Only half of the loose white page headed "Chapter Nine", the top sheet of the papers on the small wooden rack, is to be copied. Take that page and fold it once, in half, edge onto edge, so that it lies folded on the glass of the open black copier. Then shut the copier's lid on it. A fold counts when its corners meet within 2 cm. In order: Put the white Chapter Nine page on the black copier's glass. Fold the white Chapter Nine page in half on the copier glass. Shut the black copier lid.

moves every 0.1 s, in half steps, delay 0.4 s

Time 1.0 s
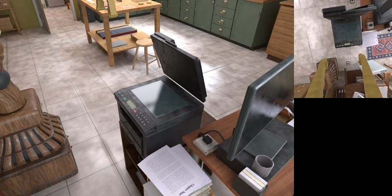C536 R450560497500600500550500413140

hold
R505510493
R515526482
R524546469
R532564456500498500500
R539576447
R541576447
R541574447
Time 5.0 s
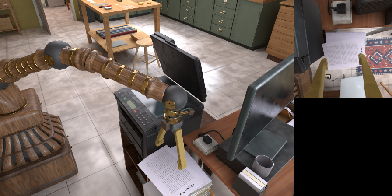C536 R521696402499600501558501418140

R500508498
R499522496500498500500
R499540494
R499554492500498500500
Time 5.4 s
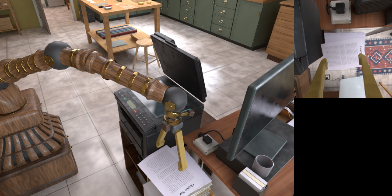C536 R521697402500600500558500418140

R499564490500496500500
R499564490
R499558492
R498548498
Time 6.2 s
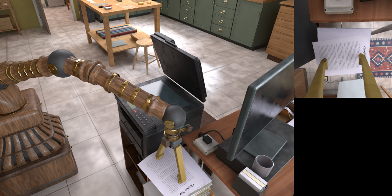C536 R521717399499600500560501420140

hold
R500502500
hold
hold
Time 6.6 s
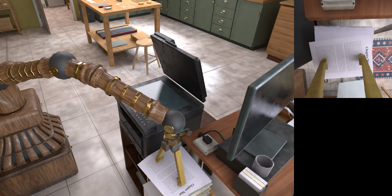C536 R521722399500600500560500420140

R500502500500498500490
hold
R500502500500500500500
hold
R500504500
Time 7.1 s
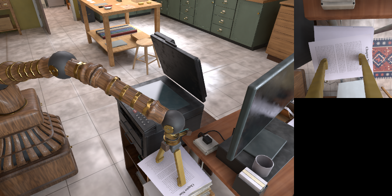C536 R521722399500600500560500420140

hold
hold
hold
R498506500500500500497
hold
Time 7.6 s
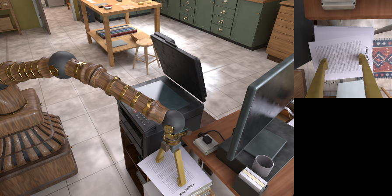C536 R521722399500600500560500420140

R500506500500500500490
R500504500
R498504502500500500490
R498506502500500500490
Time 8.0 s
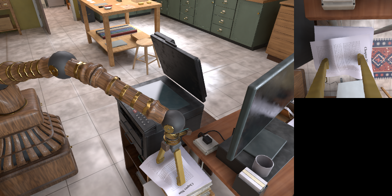C536 R521722398500600500560500420129

R500506500500500500490
hold
R500506500500502500490
hold
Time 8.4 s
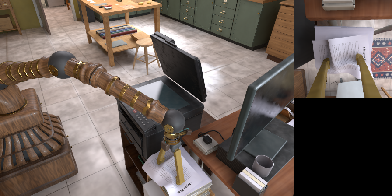C536 R521722399500600500561500420117

R500506502500500500490
R500504500500500500490
R500504500500500500490
hold
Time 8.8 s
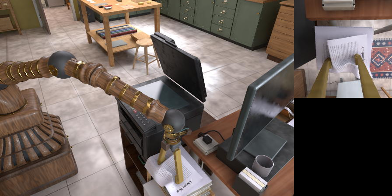C536 R521721398500600500560500420104

hold
R500506500500500500490
hold
hold
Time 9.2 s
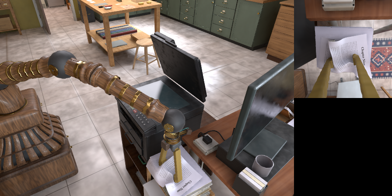C536 R521721399500600500560500420088

R498506500500500500495
hold
R500506500500500500490
hold
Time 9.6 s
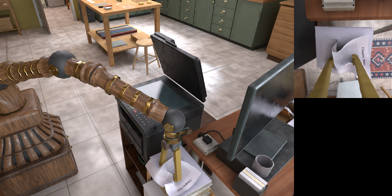C536 R521721399500600500560500420081

R500504500
R500506500500500500495
hold
hold
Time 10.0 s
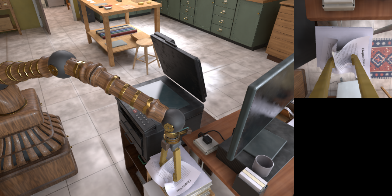C536 R521721399500600500560500420074

R498506500500500500490
hold
hold
R500506498498502500497
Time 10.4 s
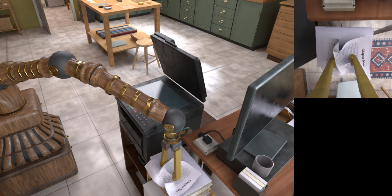C536 R521720399500600500561500420067

hold
R500506500500500500500
R500506500500500500490
hold
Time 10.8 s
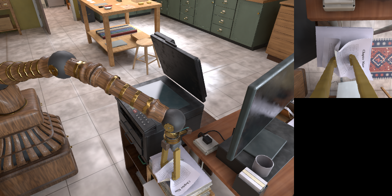C536 R521720399500600500561500421058

hold
R498506500500500500497
hold
R500506500
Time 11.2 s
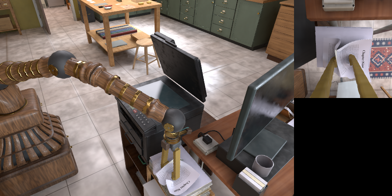C536 R521720398500600500560500420053

R500506500500500500490
hold
hold
R500506500500500500496
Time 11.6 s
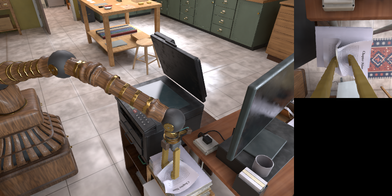C536 R521720398500600500560500420046

hold
hold
hold
hold
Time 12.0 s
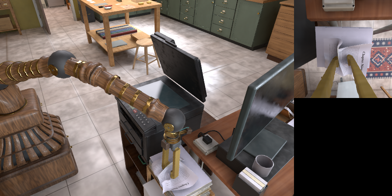C536 R521720399500600500560500420038

hold
R500506500500500500510
hold
R502506502500500500520
R505506505
R507504505500500500524
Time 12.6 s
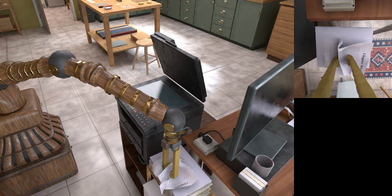C536 R521720399500600500560500420036

R509504505
R509504507500500500517
R511504510
R513504510500500500516
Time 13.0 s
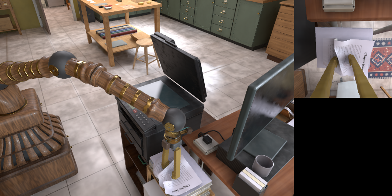C536 R522720399500600500560500420055

R515504508
R515504508500500500517
R515502510
R515504510500500500517
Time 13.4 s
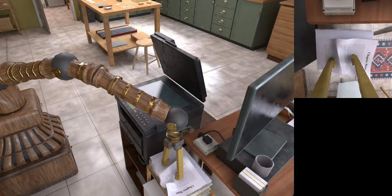C536 R524721401500600500560500420078

R515502508
R513502508500500498517
R513502506
R511502506500502500516
